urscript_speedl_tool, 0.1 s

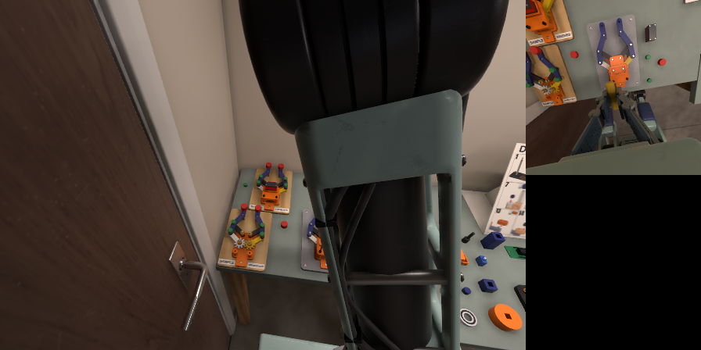R 167 575 343, 0 100 -1, 100 0 -5, 14. Base. Camera 1536, 0 73 69, 100 0 0

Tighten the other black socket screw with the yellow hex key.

speedl(in_tool([0.000, 0.000, 0.000, -0.02, 0.00, -1.68]), a=5)
rq_move(255)
set_base([0.000, 0.000, 0.00])
